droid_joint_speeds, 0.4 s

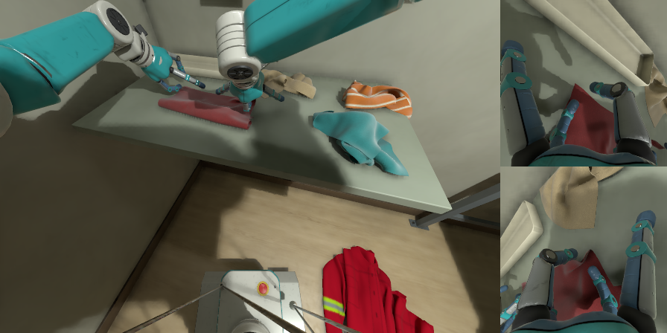R joints 77 4 -98 55 39 -60 -78, 599 1 804, 68 -8 -73, -72 13 -68, 26, tips 0 -21 123, 89 0 115, 0 19 123, -90 0 114. L joints 46 7 8 47 24 -51 147, 698 224 805, 62 -28 -73, 64 -35 68, 27, tips 0 21 123, 93 0 111, 0 -20 123, -93 0 111. Torso joints 468. Base. Head 0 52. Camera 152 0 1054, 61 0 -79, 0 -100 0

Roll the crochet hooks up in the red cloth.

[0.18, 0.30, -0.01, 0.48, 0.10, -0.16, 0.10, 0.75, 0.000, 0.001, -0.002, 0.000, 0.000, 0.000, 0.000, -0.005, 0.000, -0.004, 0.000, -0.002, 0.10, 0.08, 0.02, 0.10, 0.01, -0.22, 0.02, 0.75, 0.000, -0.002, -0.001, 0.000, 0.000, 0.000, 0.000, 0.003, -0.002, -0.003, 0.000, -0.002, 0.000, 0.000, 0.000, 0.000, 0.00, 0.00]
